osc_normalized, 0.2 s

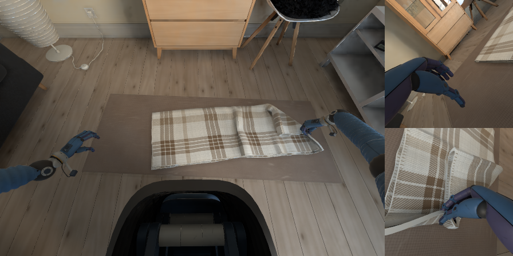R 649 -863 60, -21 -37 -91, 45 78 -42, 3, tips 11 28 144, 24 43 143, 7 49 145, -11 43 138. L 520 560 233, 39 -14 -91, -85 31 -42, 65, tips 15 -2 143, 23 -82 142, 6 -82 142, -11 -83 137. Camera 277 -1 981, 42 -1 -91, -1 -100 0

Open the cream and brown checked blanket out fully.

[-0.007, -0.068, 0.050, 0.000, 0.000, 0.000, 0.30, -0.009, -0.293, 0.000, 0.024, 0.249, 0.032, 0.000, 0.204, 0.019, 0.000, 0.175, 0.006, 0.000, 0.000, 0.000, 0.000, 0.000, 0.000, -0.12, 0.000, 0.000, 0.000, 0.000, 0.000, 0.000, 0.000, 0.000, 0.000, 0.000, 0.000, 0.000]
